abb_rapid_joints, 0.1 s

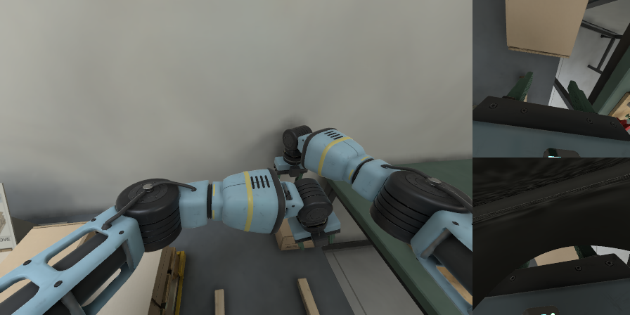R joints 108 11 -86 39 82 -85 20, 678 -175 131, 0 -2 -100, 14 -99 2, 71. L joints 105 -11 -93 72 78 -65 91, 453 -213 130, 5 -34 -94, 11 -93 35, 70. Torso joints 395. Base. Camera 205 3 613, 80 3 -60, 4 -100 0
T_ROB_R: MoveAbsJ [108.5,11.4,-86.3,39.3,82.0,-84.6,20.3], vmax, fine, tool0;
T_ROB_R: g_MoveTo 70.9;
T_ROB_L: MoveAbsJ [105.0,-11.0,-92.9,71.7,77.5,-65.5,90.8], vmax, fine, tool0;
T_ROB_L: g_MoveTo 70.0;
Set_torso [394.8];
Set_base [0.0,0.0,0.0];

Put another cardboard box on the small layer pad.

T_ROB_R: MoveAbsJ [108.3,12.3,-86.2,41.0,81.6,-83.6,21.1], vmax, fine, tool0;
T_ROB_L: MoveAbsJ [105.0,-11.0,-92.9,71.8,77.5,-65.5,90.9], vmax, fine, tool0;
Set_base [0.0,0.2,0.0];
